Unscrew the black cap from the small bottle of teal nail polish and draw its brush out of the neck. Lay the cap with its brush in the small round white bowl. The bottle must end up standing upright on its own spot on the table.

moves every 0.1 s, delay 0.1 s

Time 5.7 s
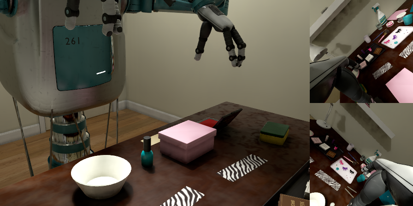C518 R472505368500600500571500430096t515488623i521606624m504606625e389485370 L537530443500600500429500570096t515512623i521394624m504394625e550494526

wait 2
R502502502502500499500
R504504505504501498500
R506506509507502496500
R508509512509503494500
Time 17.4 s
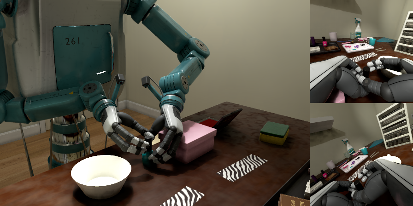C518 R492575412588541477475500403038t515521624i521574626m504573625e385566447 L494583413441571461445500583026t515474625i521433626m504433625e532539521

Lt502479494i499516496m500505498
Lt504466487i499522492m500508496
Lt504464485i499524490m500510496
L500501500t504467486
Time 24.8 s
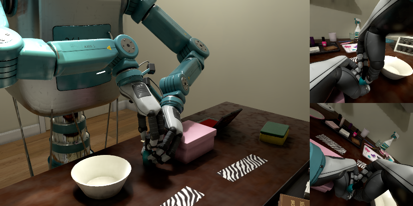C518 R494573412501600500540500409033t515523625i521570625m504571625e428521388 L494584413441570461445500584022t515472624i521435626m504434625e532539520

R500501500500550501500e537496525
R500500500500552500500e537481521
R500500499499552500500e536473519
R500499499499551500500e531474520
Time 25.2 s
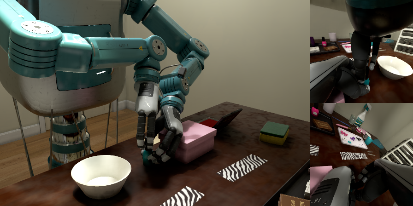C518 R494574412500600500468500405033t515523625i521570625m504571625e443515397 L494584413441570461445500584022t515472624i521435626m504434625e532539520

R500499500500551500500e524482520
R501500500500548500500e518489518
R502501499500531500500
hold
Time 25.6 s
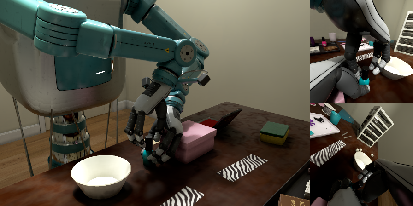C518 R494574412500600500418499442033t515523625i521570625m504571625e450510404 L494584413441570461445500584022t515472624i521435626m504434625e532539520

hold
hold
hold
Rt500504500i500498500m501497500
Rt500509500i500492500m501492500
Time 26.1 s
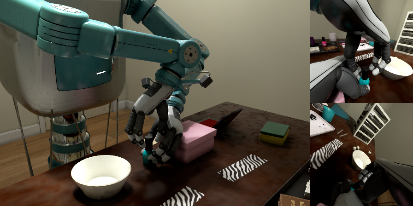C518 R494574412500600500418500443032t516524625i521570625m504570625e450510404 L494584413441570461445500584022t515472624i521435626m504434625e532539520

Rt500506499i500494500m500494500
R500500500t500506498i499497499m500498499
Rt500501500i500499500m500498500
Rt499502500i500497500m500496500
hold
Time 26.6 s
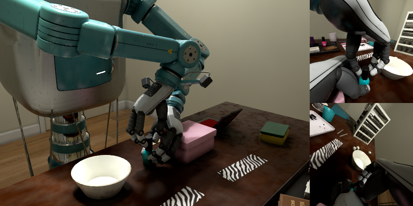C518 R494574412500600500418500443018t516531624i521564625m504564625e450510404 L494584413441570461445500584022t515472624i521435626m504434625e532539520

Rt500503500i500496500m500496500
Rt500504499i500498499m500499499
Rt501509497i499495498m500498498
R500500500500497500500t501514495i499492497m500496498
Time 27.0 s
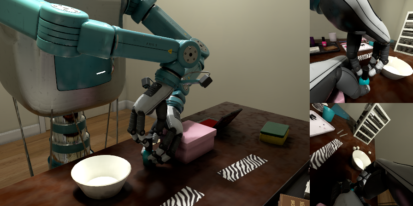C518 R494574412500600500418500443012t515534624i521561625m504561624e450510404 L494584413441570461445500584022t515472624i521435626m504434625e532539520

R499500500500481500500
R499499500500463500500t501509497i500494498m500497499
R499499500500453500500t500508498e490484481
R500500500500451500500t500509497
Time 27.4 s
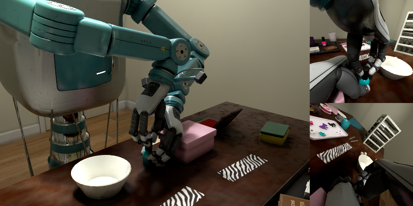C518 R494574412500600500451500413011t516534623i521560624m504560624e448507399 L494584413441570461445500584022t515472624i521435626m504434625e532539520

R500499500500451500500t500511497i500493498
R500499500500451501500t500512496e482480478
R500499499500451501500t500512496i499492498m500497499
R500499499501451500500t499512496e476479477
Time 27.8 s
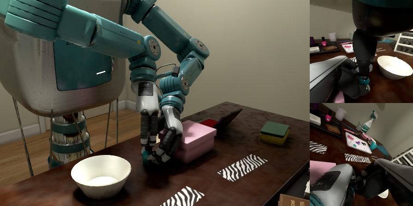C518 R494573412499600499520499402010t516535623i521560625m504559624e441499390 L494584413441570461445500584022t515472624i521435626m504434625e531539520

R500500499501451500500
R500500499501451500500e471481478
R500499499501451500500
R500499499501455500500e471483483
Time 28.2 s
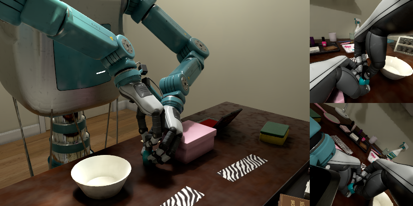C518 R494573413499600500579501439010t516535623i521560625m504559624e429491381 L494584413441570461445500584022t515472624i521435626m504434625e532539520

R501499499500471499500
hold
hold
R501500498501500500500t498508498i500495498m501498500
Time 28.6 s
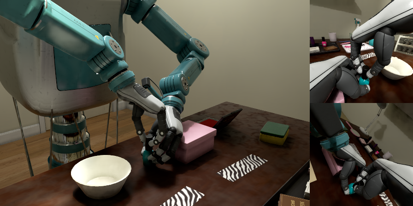C518 R494573413500600499592500462010t516535623i521560625m504559624e425488379 L494584413441570461445500584022t515472624i521435626m504434625e532539520

hold
hold
Rt498511496i500494498
Rt499506498i500497499m500499499
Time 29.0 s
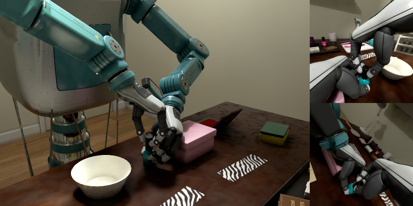C518 R494573412500600500592500462010t515534624i521559624m504559625e424488378 L494584413441570461445500584022t515472624i521435626m504434625e532539520

Rt501500500i499500500m499500500
Rt500499500i500501500m500501500
Rt500499500i500502500m500502500
R500500500t499498500i500502500m500503500
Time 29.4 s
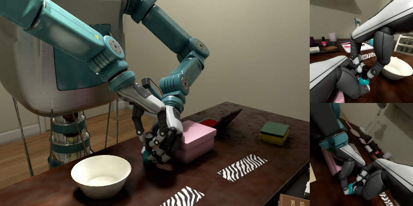C518 R494573412500600500592500462014t516532624i521561625m504560625e424488378 L494584413441570461445500584022t515472624i521435626m504434625e532539520

Rt499498500i500503500m500503500
Rt499492500i500507500m500508500
hold
Rt500495500
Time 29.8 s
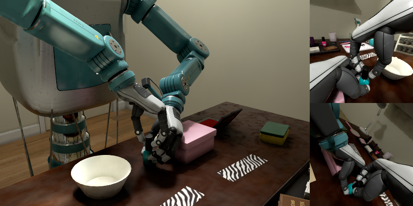C518 R494573412500600500592500462027t515525624i521567625m504568625e424488378 L494584413441570461445500584022t515472624i521435626m504434625e532539520

Ri500503501
R501500500500511500500
R501500500500530500500i500503501e519510510
R501501500500544500500
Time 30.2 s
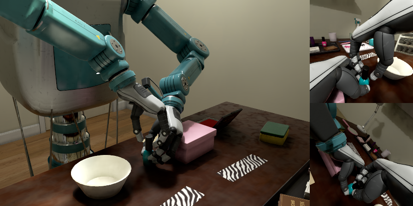C518 R494573412500600500583500445031t515524624i521569625m504569625e427490380 L494584413441570461445500584022t515472624i521435626m504434625e532539520

R501501500500549500500e531517520
R500500499499550500500 Lt501481494
R500500500499549500500
R500501500499549501500i500500499e525519524
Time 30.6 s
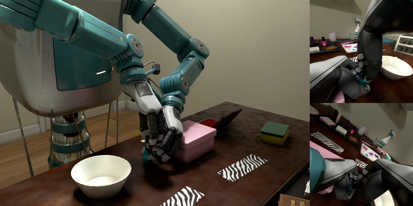C518 R494573412500600500528500404032t515524624i521571626m504569625e439498389 L494584413441570461445500584022t515472624i521435626m504434625e532539520

R500500500500549501500
R500499500500549500500i500499500
R500501500499549500500e517516523
R500501500499549500500
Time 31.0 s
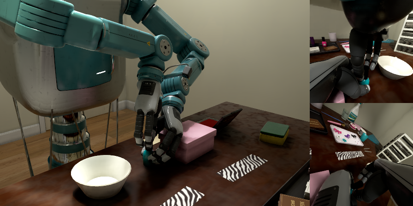C518 R494573412500600500457500410031t515524624i521570625m504569625e447506398 L494584413441570461445500584022t515472624i521435626m504434625e532539520

R501500500499549500500
R501501499500538501500
R501501499500519500500
hold
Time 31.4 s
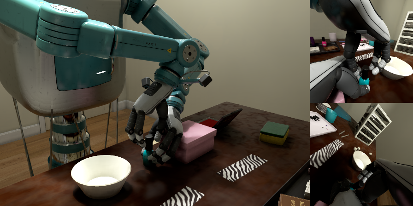C518 R494573412499600500417500444031t515524624i521570625m504569625e450510405 L494584413441570461445500584022t515472624i521435626m504434625e532539520

hold
hold
hold
Rt500502500i500497500m500498500
Rt500508500i500491500m500493500
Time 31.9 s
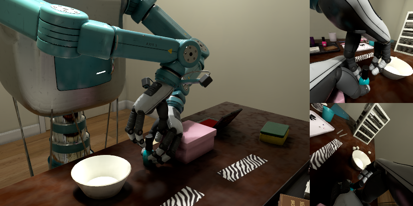C518 R494573412500600500417500444030t515524624i521569625m504569625e450510404 L494584413441570461445500584022t515472624i521435626m504434625e532539520

Rt500501500i500499500m500501500
Rt500506499i500496499m500499500
Rt500503500i500495500m500496500
Ri500495500m500496500
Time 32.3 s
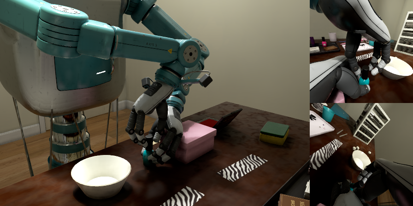C518 R494573412500600500418500443019t515530624i521563625m504565625e450510404 L494584413441570461445500584022t515472624i521435626m504434625e532539520

Rt500502500i500497500m500496500
Rt500503500i500499500m500496500
Rt500503499i500496499m500499500
Rt500508498i499493498m500499499
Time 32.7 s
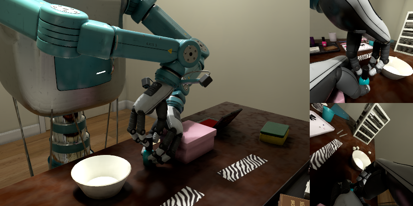C518 R494573412500600500418500443013t516532624i521560626m504561625e450510404 L494584413441570461445500584022t515472624i521435626m504434625e532539520

R500500500500497500500t500506498i499494498
R499500501500480500500t500505499e497492492
R499500501500462500500m500499500
R500499501500453500500t500507498i500494498
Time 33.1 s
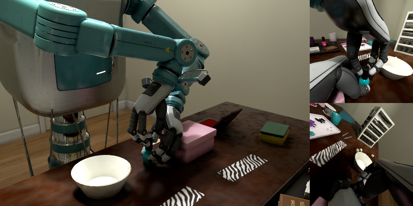C518 R494573412500600500436500423012t516533624i521559625m504561624e449508401 L494584413441570461445500584022t515472624i521435625m504434625e532539520

R500499500500451501500t500509498i500493498m500498500e488483480
R500500500500451501500t500510497i500492497
R500500500500451500500t500511496i499491497m500497499
R500500500501451500500t500512496i499490497e479479477
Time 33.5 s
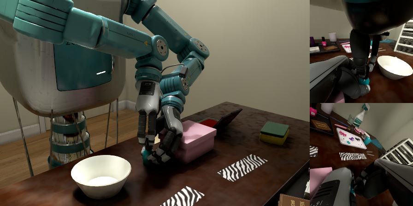C518 R494573412500600499502499400010t516534624i521558625m504560625e443501393 L494584413441570461445500584022t516472624i521435626m504434625e532539520

R499499499501451500500t500513496
R500499499501452500500i499490497m501497499
R500500499500452500500e471481478
R500500499500451500500
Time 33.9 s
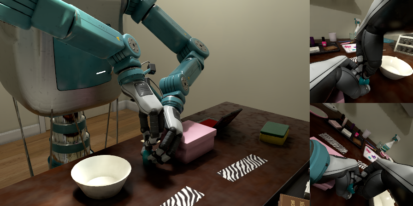C518 R494573413500600500567500426010t516534624i521558625m504559624e432493383 L494584413441570461445500584022t516472624i521435626m504435625e531539520

R500500499501454500500t500511497i500491497e471482483
R500499498501471500500t500510497i500492497
Rt500509497m500498499
R501500499t500508498i499494498
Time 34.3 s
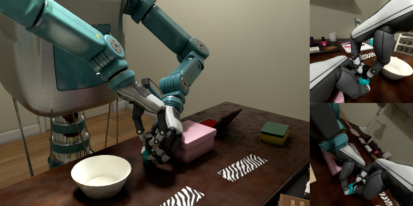C518 R494573413499600500592500462010t516534624i521558625m504560625e425488379 L494584413441570461445500584022t516472624i521435626m504435625e532539520

Rt500506498i499495498m500499499
R501500499500500499500t500505499i500496499
Rm500499500
R500500499500500500500t500507498
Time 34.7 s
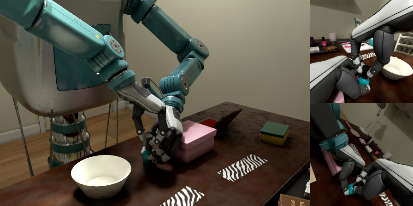C518 R494573413500600500592500462011t516533624i522558626m504560625e425488379 L494584413441570461445500584022t516472624i521435626m504434625e532539520

Rt500504499i499498499
Rt500500499i499500500m500500499
Rt500499500i500501500m500501500
Rt500498500i500502500m500502500
Rt500498500i500502500m500503500
Rt500497500i500503500m500503500
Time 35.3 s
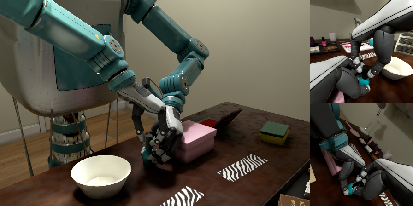C518 R494573412500600500592500462016t516530624i521561626m504562624e425488379 L494584413441570461445500584022t516472624i521435625m504434625e532539520

Rt500493500i500509500m500508500
hold
Rm500505501
Rt499499500
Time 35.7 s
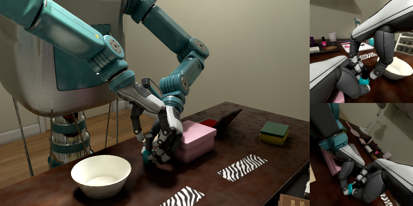C518 R494573412500600500592500462030t516524624i521569626m504569625e425488379 L494584413441570461445500584022t516472624i521435625m504434625e532539520

R501500500500511500500
R501500500500530500500e517512509
R501501500500544500500i500502500e528514516
R501501500500548500500
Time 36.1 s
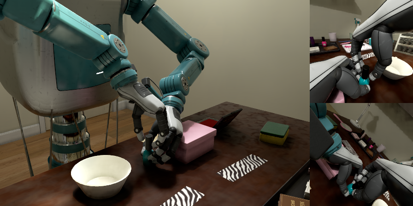C518 R494573412500600500573500431031t515524624i521569626m504570625e431492382 L494584413441570461445500584022t516472624i521435625m504434625e532539520

R500500500500549500500i500501500
R500500500499550500500e528519524
R500500500499550501500
R501500500499549501500i500499500
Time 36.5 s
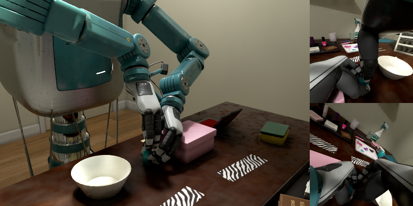C518 R494573412500600500509500400031t515524624i521570626m504570625e442500391 L494584413441570461445500584022t516472624i521435626m504434625e531539520

R500501500500549500500e519518523
R500500500499549500500
R500500500499549500500
R500501500500548500500
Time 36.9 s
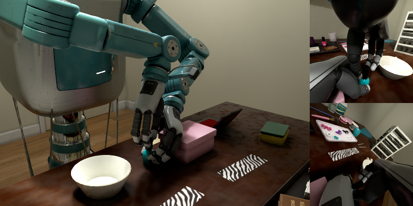C518 R494573412500600500441500419031t515524624i521569626m504570625e448507401 L494584413441570461445501584022t516472624i521435625m504434625e531539520

R501501499500537500500e509507514
R501500499500519501500
hold
hold
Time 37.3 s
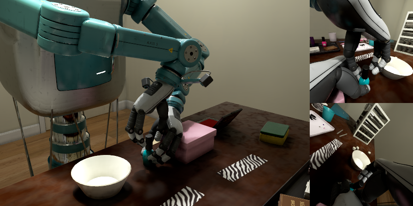C518 R494573412499600500417499444031t515524624i521569626m504570625e451509405 L494584413441570461445500584022t516472624i521435625m504434625e532539520

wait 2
Rt500502500i500497500m500497500
Rt500508500i500494500m500491500
Rt500510500m500495500
Rt500504500i500494500m500494500
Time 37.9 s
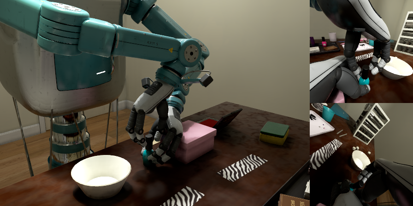C518 R494573412499600500418499443021t515529624i521565626m504564626e451509405 L494584413441570461445501584022t516472624i521435625m504434625e532539520

Rt500503500i500495500m500496500
Rt500502499i500497499m500498499
Rt501508498i500495498m500498499
Rt501513496i499492497m500496498
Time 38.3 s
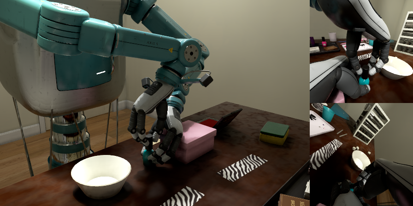C518 R494573412499600500418499443013t515533624i521561625m504561625e451509405 L494584413441570461445500584022t516472624i521435625m504434625e532539520

R500500500500497499500t501514496i499491497m500495498 Lt500480494m500506498
R499500501500480499500m500495498
R499499500500461500500t501513496i500491497
R500499500500451500500e490484482
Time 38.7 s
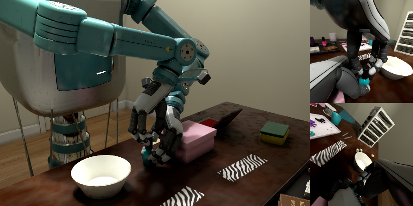C518 R494573412500600500437500423010t516535624i521560625m504559625e449508401 L494584413441570461445500584022t516472624i521435625m504435625e532539520

R500500500500450500500
R500500500500450500500
R500500500500450500500e482480477
R500499499500450500500
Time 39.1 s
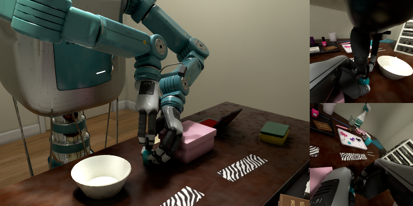C518 R494573412500600500505500400010t516534624i522560625m504559625e443500392 L494584413441570461445501584021t516472624i521435625m504435625e531539520

R500499499500450500500
R500500499500450500500e472480477
R500500499501450500500t500512496i499492498m500497499
R500500499501450500500e468481480
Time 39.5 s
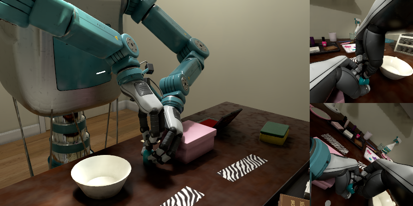C518 R494573412500600500571500429010t515535624i522560625m504559625e431492383 L494584413441570461445501584021t515472624i521435625m504435625e531539520

R500500499501454500500
R501500499500471500500t500510497i499493497m501497499
R501500499500489500500t500509497m501498499
Ri499494498
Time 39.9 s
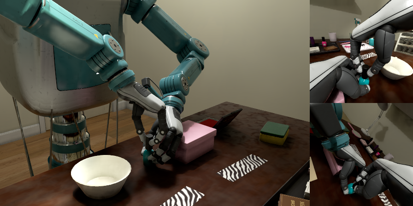C518 R494573412499600499594500467010t515534624i521560625m504560625e424487378 L494584413441570461445501584021t515472624i521435625m504435625e532539520

Rt501509497
Rt502511497i500493498m500496499
Rt502512496i500492497m500496498
hold
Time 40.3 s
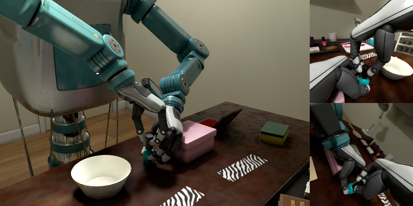C518 R494573412499600499594500467010t515535624i522560625m504560625e424487378 L494584413441570461445501584021t515472624i521435625m504435625e532539520

R501500499
hold
Rt501513496
hold
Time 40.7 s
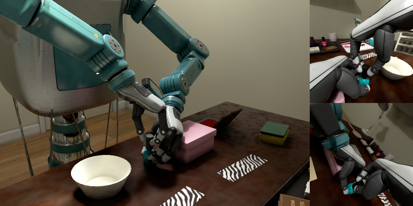C518 R494573412499600500594500466010t515535624i522559625m504560625e424487378 L494584413441570461445501584021t515472624i521435625m504435625e532539520

Ri499492497
Rm500496498
R501500500
R501499500
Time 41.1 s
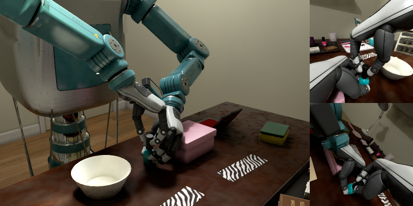C518 R494573412499600500594500466010t515535624i522559625m504560625e424487378 L494584413441570461445501584021t515472624i521435625m504435625e532539520

R501496500
R501492499
R501488500
R500486500
